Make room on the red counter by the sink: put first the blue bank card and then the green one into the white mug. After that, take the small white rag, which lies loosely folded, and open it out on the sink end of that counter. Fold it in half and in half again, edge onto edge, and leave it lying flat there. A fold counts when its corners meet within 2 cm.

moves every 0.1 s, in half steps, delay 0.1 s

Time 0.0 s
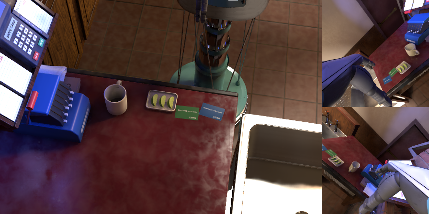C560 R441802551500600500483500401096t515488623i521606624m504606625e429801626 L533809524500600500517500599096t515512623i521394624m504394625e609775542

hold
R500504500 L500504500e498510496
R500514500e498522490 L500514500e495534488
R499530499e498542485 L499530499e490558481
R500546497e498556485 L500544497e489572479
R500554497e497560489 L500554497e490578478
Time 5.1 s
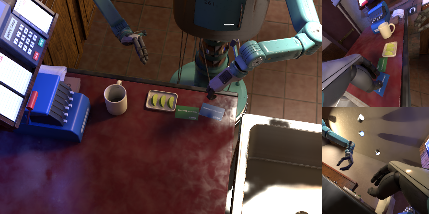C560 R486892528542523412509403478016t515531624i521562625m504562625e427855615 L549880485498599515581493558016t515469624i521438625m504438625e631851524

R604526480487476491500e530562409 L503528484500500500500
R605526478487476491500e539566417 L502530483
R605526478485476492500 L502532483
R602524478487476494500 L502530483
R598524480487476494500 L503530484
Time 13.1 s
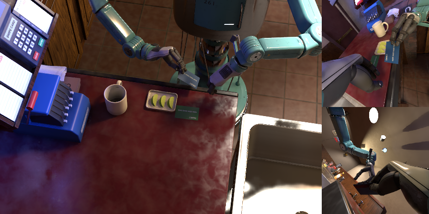C560 R518882511567539437545411492000t515541624i521550625m503552625e433852587 L550885494498599515581493558016t515469624i521438625m504437625e637855525

R444452485508496536500e487448539 L473500479
R444452485506496535500e493446532 L473500479
R445452483508496536500e499448523 L473502479
R447452485508496536500e504442517 L472498478
R447456485509496535500e509442508 L473500479
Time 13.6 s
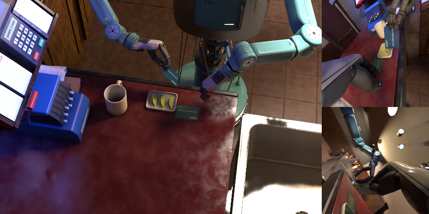C560 R503871508552563442572431490000t515541624i521550625m503552625e430839597 L543885489498599515581493558016t515469624i521438625m504437625e629854523

R448458483509496535500e513444501 L475500477
R447460482509496538500e515450495 L475504477
R448464480509496538500e518456489 L476506482
R448468478508498536500e520462480 L478508483
R443472471508498536500e522466472 L478510480
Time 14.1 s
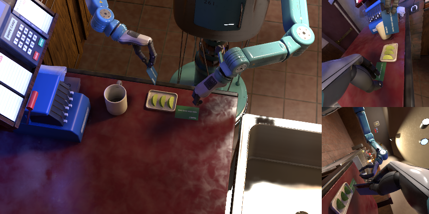C560 R488861503530580449590458488000t515541624i521550625m503552625e434826597 L536886483498599515581493558016t515469624i521438625m504437625e620853523

R437474466508496536500e525476460 L479512481
R434482460508496536500e527486452 L479516484
R434488454507496538500e532490443 L482520484
R435492453507496538500e539488438 L483522483
R439494454506496535500e544490438 L484522485
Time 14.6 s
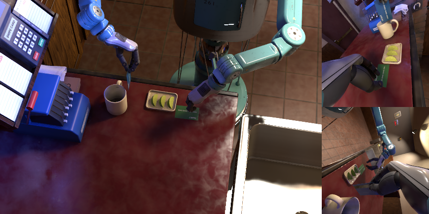C560 R470856494504589455599491490000t515542624i521550625m503552625e440820586 L531890479498599515581493558016t515469624i521438625m504437625e612853523

R451496462506498529500e540496442 L485518490
R463498470504498522500 L491514492
R479498484502498513500 L496508496
R493498493500500506500
R499500499
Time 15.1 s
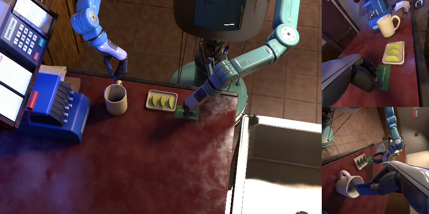C560 R459855487487590459599510492000t515542624i521550625m503552625e449819574 L529894477498599515581493558016t515469624i521438625m504437625e607855524

hold
hold
R500512503495500488500 L500504497
R500526506492500476500 L500508497
R499540504493500478500 L497512500
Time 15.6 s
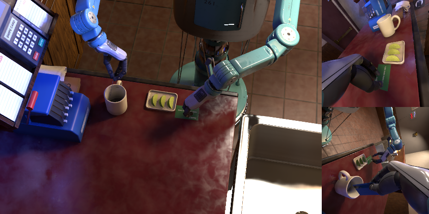C560 R460857487492590457600505492000t515542624i521550625m503552625e448820574 L529894476498599515581493558016t515469624i521438625m504437625e607855524

R499546501495500485500 L499514501
R503554500 L501514499
R500558500498500496500 L501514499
R499558499 L499514501
R499556499 L500512500
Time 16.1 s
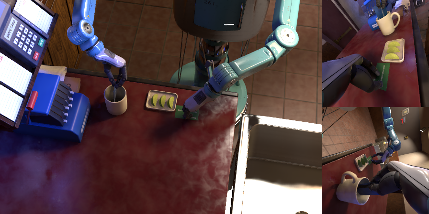C560 R460870487500589454600495491000t515542624i521550625m503552625e442828578 L528898476498599515581493558016t515469624i521438625m504437625e607857524

R501536499 L503508500
hold
L500506500
L500506500m500497502
hold
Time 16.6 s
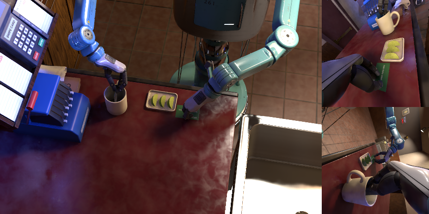C560 R460876487501589454600495492000t515542624i521550625m503552625e441831578 L528898476498599514581494558015t515469624i521438625m504440624e607857524

Rt501517493i499488495m501494497 L505506510m500496502
Rt500501500i500499500m500499500 L513506528
Rt500499500i500501500m500501500 L518506543m500496502
Rt500498500i499501500m500502500 L521506548e549506496
Rt500499499i500503500m500502499 L521508548m500497502e548504497
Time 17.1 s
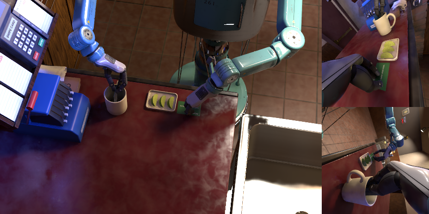C560 R460876487501589454600495492000t515539624i522552626m503553626e441831578 L531898482497599514581494558016t515469624i521438625m504438625e613859524

Rt500498499i500503499m500503499 L521508548
R500490500t500492500i500510499m500507500 L521508551
R500474503i500508500 L522508560
R502464504t500496501 L524508567
R503462505 L524510569
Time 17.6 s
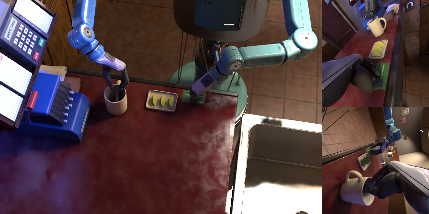C560 R460872487501589454600495492013t515532624i521561625m504560625e441831578 L536898495497599514581494558017t515469624i521438625m504437625e625860524

R510466509501500496500t500499500m500502500 L519510560m500499501
R519472517501500487500t500499500 L515510546
R530480529497500476500 L510510531
R545490540495500469500
R552500546495502463500e464524556
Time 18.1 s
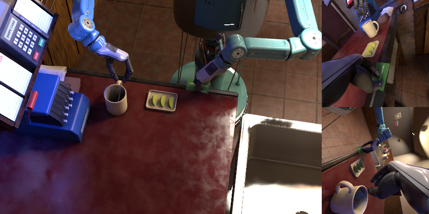C560 R465865492511587453598483491016t515531624i522562626m504562625e439829582 L540898507497599514581494558016t515469624i521438625m504438625e632861525

R557504548496502462500e468526554 Lm500498502
R555510546496502462500
R554516545496502462500
R548522540493502462500 Lm500496502
R543526536493502462500 Lm500495503
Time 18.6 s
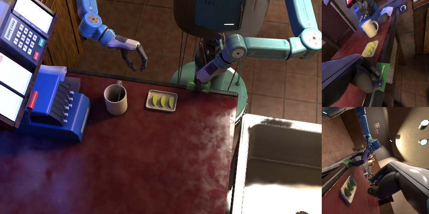C560 R481867504537577449587452491016t515531624i522562626m504562625e431837596 L540898507497599514581494558015t515469624i521438625m504440625e632861525

R540530533495500461500
R540536533496500462500 Lm500494503
R539540532496500462500
R539542532493502462500
R539544532493502462500 Lm500493503
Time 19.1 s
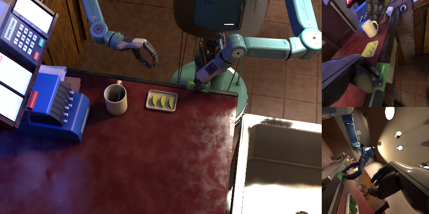C560 R492875513560558445566425493016t515531624i522562626m504562625e428848604 L540898507497599514581494558015t515469624i521438625m504439625e632861525

R537544530495502463500
R539544529496500462500 Lm500492503
R538546526496502462500
R537548522493502462500 Lm499492503
R536554516493502462500e519554463
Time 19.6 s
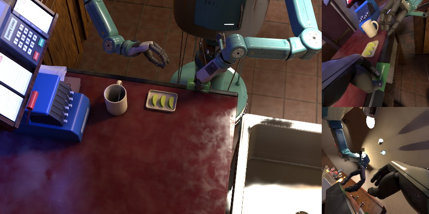C560 R503885520574533442537407495016t515531624i522562626m504562625e429859604 L540898507497599514581494558015t515469624i521438625m505439625e632861525

R536560511495502463500e528562453 Lm499492503
R537566503495502463500e537572450
R534562501495502466500 Lm500491503
R527552500497502473500
R517534499499502483500
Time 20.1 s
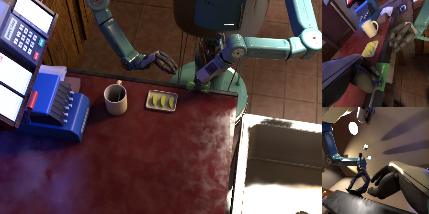C560 R512899522579505439506400500016t515531624i522562626m504562625e436877593 L540898507497599514581494558016t515469624i521438625m504439625e632861525

R507516498
R501504499 Lm500491503
R499500499500500500500
hold
Lm499491503
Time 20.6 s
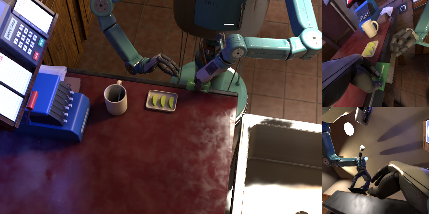C560 R514902522579500439500400500016t515531624i522562626m504562625e440882590 L540898507497599514581494558016t515469624i521438625m504437625e632861525

Lm499492503
Lm499493503
hold
Lm500494503
R509500492
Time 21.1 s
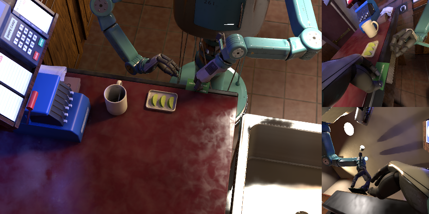C560 R514902522579500439500400500016t515531624i522562626m504562625e440882590 L540898507497599514581494558017t515469624i521438625m504436625e632861525

R526500480 Lm500495503
R539502471
R543502466 Lm500495503
R542500468 Lm500495503
R542500468 Lm500496503
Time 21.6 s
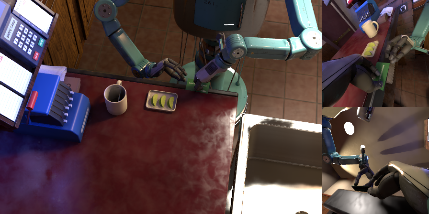C560 R521902516579500439500400500016t515531624i522562626m504562625e444885586 L540898507497599514581494558017t515469624i521438625m504436626e632861525

R533500475e524506473
R518500486
L501510501
Lm499496502
Rt500505500i500494500m501495500
